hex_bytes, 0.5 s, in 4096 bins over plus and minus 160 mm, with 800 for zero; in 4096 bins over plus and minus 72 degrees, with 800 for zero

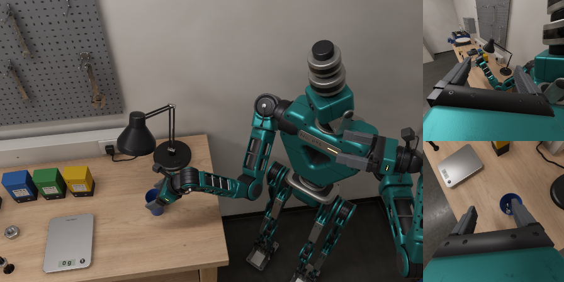R -205 1158 723, -64 75 16, 25 1 97, 77. L 347 775 635, -91 12 40, 41 19 89, 94. Camera 1346, 0 76 65, 100 0 0

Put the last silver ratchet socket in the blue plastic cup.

88075476E87484C75A00D800800800800800800000
